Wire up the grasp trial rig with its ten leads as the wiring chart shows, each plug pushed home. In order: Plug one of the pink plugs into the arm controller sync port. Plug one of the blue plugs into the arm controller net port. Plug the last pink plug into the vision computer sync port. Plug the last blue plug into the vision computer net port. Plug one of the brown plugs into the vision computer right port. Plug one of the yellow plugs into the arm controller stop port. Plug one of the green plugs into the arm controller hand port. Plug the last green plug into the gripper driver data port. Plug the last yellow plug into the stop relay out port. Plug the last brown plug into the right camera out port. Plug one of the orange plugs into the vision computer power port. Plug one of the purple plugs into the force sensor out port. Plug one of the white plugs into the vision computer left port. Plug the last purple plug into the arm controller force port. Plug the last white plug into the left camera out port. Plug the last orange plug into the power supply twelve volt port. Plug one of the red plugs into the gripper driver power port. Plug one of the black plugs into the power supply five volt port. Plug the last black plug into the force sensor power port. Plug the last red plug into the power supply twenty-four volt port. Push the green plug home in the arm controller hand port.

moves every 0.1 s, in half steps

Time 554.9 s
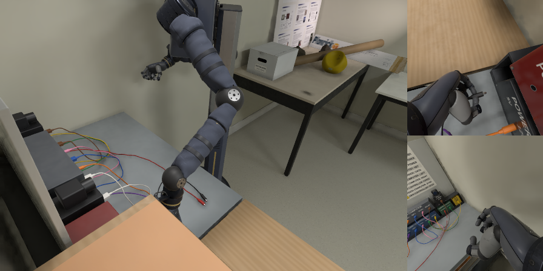C537 R436643564489553416401500514015t517525606i518568607m506544574r490540566l479539559e542608586 L468685356436577496435449556001t517466606i519444608m507455563r490457557l478458551e526595429

L455512496t501497498i501503498
L464506505t501498499m500501501r500501501l501501501
L473502507m500501503r500501502l501501502
L480500505i500502499r500501503
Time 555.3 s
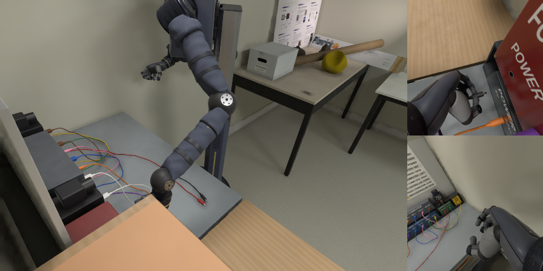C537 R436643564489553416401500514015t517525606i518568607m506544574r490540566l479539559e542608586 L461686356436577497435448555001t518466606i519444608m507456565r490458558l479459553e521598427

Lm500500503l500501502
hold
hold
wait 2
L498498499
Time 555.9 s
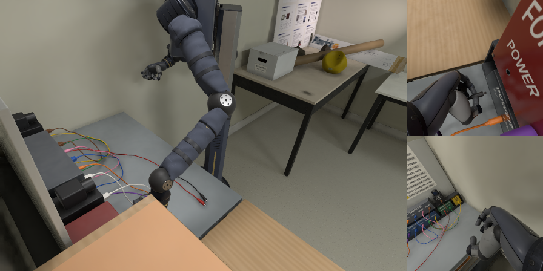C537 R436643564489553416401500514015t517525606i518568607m506544574r490540566l479539559e542608586 L460686356436577497435448555001t518466606i519444608m507456567r490458560l478460554e520599427

L496498499
L493498496499502502500
L493498494
L493498494499502502500
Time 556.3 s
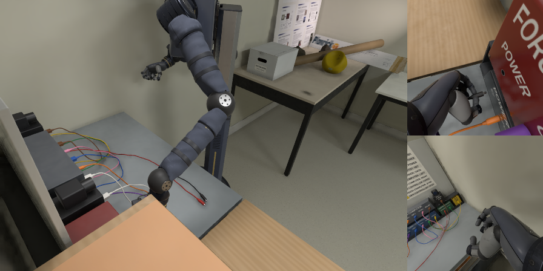C537 R436643564489553416401500514015t517525606i518568607m506544574r490540566l479539559e542608586 L459686355435576497436448556001t518466606i519444608m507456567r490458560l478460554e519599426

L493498496
L495500496500502500500
L499500498
hold
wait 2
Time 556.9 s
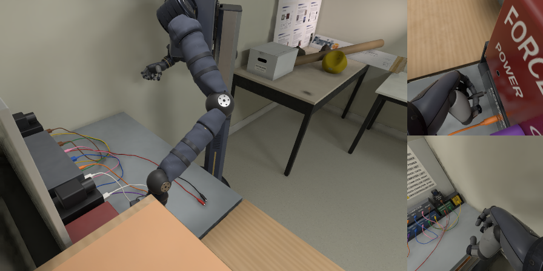C537 R436643564489553416401500514015t517525606i518568607m506544574r490540566l479539559e542608586 L458686354435576498437448557001t518466606i519444608m507456567r490458560l478460554e519599425

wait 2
L498500499
L496498499
L496498499
L496500499
